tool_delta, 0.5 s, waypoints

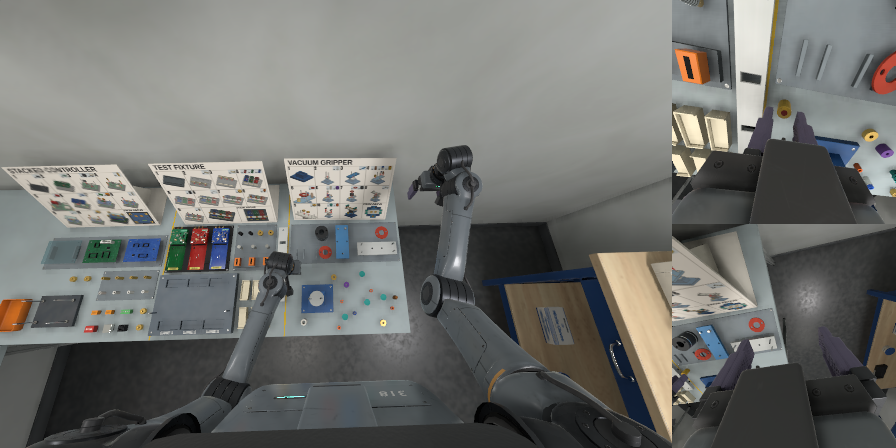R 315 723 350, 0 100 0, 100 0 3, 94. L -179 931 106, 0 100 0, 100 0 3, 31. Base. Camera 980, 0 95 31, 100 0 0

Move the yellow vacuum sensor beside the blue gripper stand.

R500500500 L500501528 B500500500
